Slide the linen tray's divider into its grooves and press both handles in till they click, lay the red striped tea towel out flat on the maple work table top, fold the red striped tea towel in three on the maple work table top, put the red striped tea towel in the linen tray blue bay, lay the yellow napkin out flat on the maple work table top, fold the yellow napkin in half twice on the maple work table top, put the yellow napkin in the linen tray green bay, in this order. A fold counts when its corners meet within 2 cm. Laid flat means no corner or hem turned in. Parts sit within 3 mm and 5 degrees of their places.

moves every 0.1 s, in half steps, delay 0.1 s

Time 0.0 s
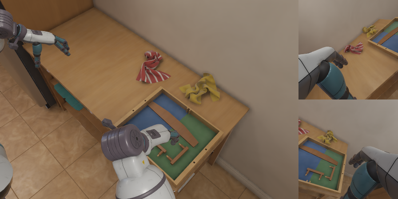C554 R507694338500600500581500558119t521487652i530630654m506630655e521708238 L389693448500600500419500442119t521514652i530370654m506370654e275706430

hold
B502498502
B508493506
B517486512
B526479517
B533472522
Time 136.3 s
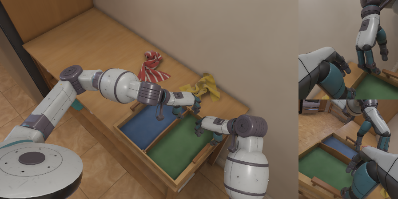C554 R565739374495600501426496567046t521525653i530591655m506591655e570741265 L545729399527596505411528465046t521475653i530409655m506409655e410722440

R519492537 L499502509501464504500
R521492537502496499500 L501502508501466504500
R521494537502496499500 L501502508501466504500
R520494539502494499500 L501504508500464504500
R520494539 L501504508500464504500
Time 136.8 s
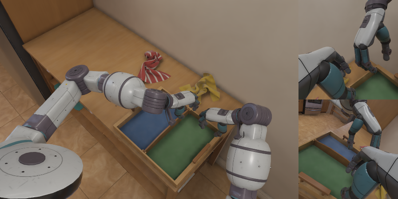C554 R570737385496600502423495564046t521525653i530591655m506591655e569736278 L545729402522597513427525437046t521475653i530409655m506409655e421719437

R521494541500496500500 L501504508500464504500e545486484
R523494540502496499500 L502502510500464504500
R523496540501494497500 L499504509500464506500
R522494539501496497500 L502504510500464506500e541470484
R522494539502496499500 L502504510500464504500e535450486
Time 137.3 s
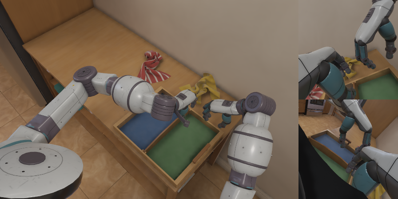C554 R575736394495600502420495560046t521525653i530591655m506591655e568732288 L544730404516597517447523418046t521475653i530409655m506409655e429717434

R521494537502496499500 L502500510500464504500e533442487
R521496537499494498500 L499502509500466504500e533448487
R522494539499494498500 L502504510500466504500e533450485
R519494537 L502504510500468504500e528436484
R516492528502498499500 L501500508501476502500e518434486
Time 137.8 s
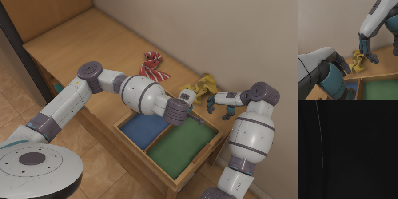C554 R581735403495600502418495557046t521525653i530591655m506591655e565725300 L544731407507598520474521406046t521475653i530409655m506409655e437705430

R509496518 L500500504501484502500e513448488
hold
R500500504 L500500500
hold
hold
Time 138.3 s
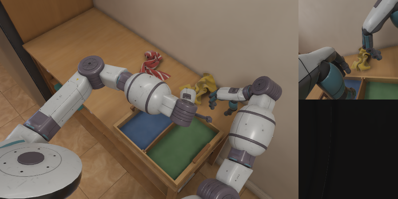C554 R583733408495600503417494556046t521525653i530591655m506591655e563721305 L544731408503598521486521403046t521475653i530409655m506409655e440695428

hold
B500501500
B500503500
B501506500
B502510500
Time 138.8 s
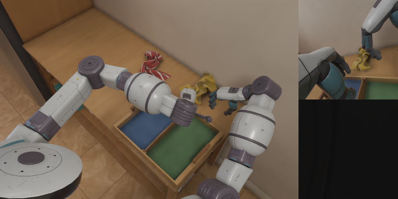C554 R583733408495600503417494556046t521525653i530591655m506591655e563721305 L544731408503598521485521403046t521475653i530409655m506409655e440695429

B503513500
B504517500
B504520500
B505523500
B505526500
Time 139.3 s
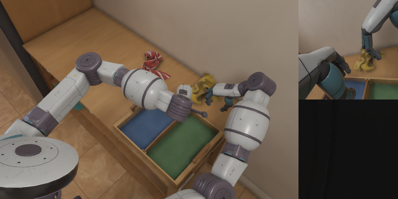C554 R579733414495600503417494556046t521525653i530591655m506591655e559721311 L540731414503598521485521403046t521475653i530409655m506409655e436695434

B506528500
B506531499
B507533500
B507535500
B508537500
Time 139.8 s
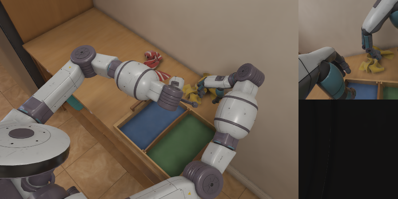C554 R571733426495600503417494556046t521525653i530591655m506591655e550721323 L532731426503598521485521403046t521475653i530409655m506409655e427695446

B508539500
B509541500
B509541500
B509542499
B509542500
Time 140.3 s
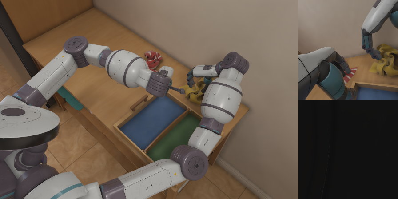C554 R558733444495600503417495556046t521525653i530591655m506591655e536721343 L519731444503598520485521403046t521475653i530409655m506409655e413695467

B509543500
B509543500
B508543500
B508542500
B508541500
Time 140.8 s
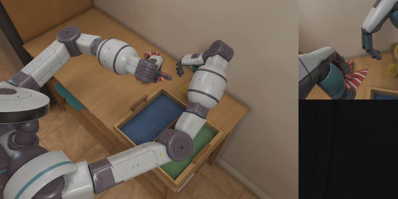C554 R547733460495600503417495556046t521525653i530591655m506591655e526721357 L508731461503598520485521403046t521475653i530409655m506409655e403695481

B509539499
B508538500
R502502499 B508536500
B507534500
B507532500
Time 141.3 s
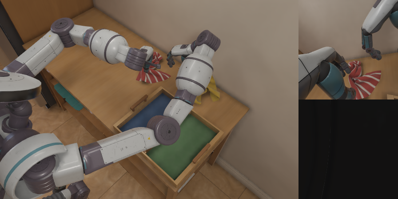C554 R535734477495600503417495556046t521525653i530591655m506591655e515721374 L496731477503598520485521403046t521475653i530409655m506409655e392695497

B506530500
B505527500
B505524500
B504521500
B504518500
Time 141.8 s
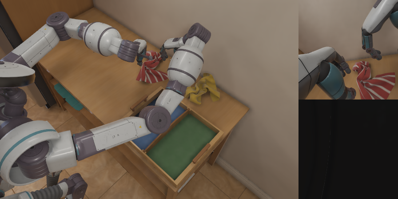C554 R527734489495600502417495556046t521525653i530591655m506591655e506721386 L488731489503598520485521403046t521475653i530409655m506409655e384695509

B503515500
B503512500
B502508500
B501505500
hold
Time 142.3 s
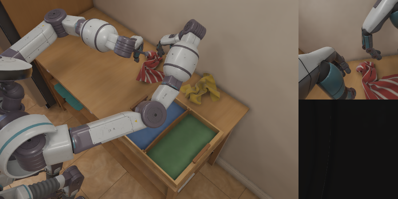C554 R523733495495600502417495556046t521525653i530591655m506591655e502721392 L484731495503598520485521403046t521475653i530409655m506409655e380695515

hold
hold
hold
hold
R499512503t500499500 L501512502498500501500e496488501
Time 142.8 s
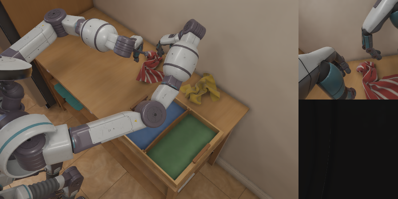C554 R523734495495600503417495556046t521525653i530591655m506591655e502721392 L483731495503598520485521403046t521475653i530409655m506409655e379695516

R499524503 L501526504496500500500t500501500i500499500e491478504
R498548505499500498500 L500550506490500502500e487474505
R499564509 L501566508486500501500e488474503
R498578512499500498500 L502580506484500502500e490476502
R499580513499498498500 L504582505484500502500e494480500
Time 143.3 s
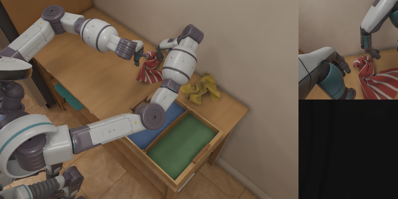C554 R522745497496600502417496556047t521524653i530591655m506591655e501726392 L484744496502599512485512402047t521476653i530408655m506409655e377689516

R497582510 L502584506486500501500e495508504
R499572507499500496500 L504574509487498501500
R499562503 L500568506489500500500
R496552500 L499556503494500500500e496530506
R497542499 L498546501
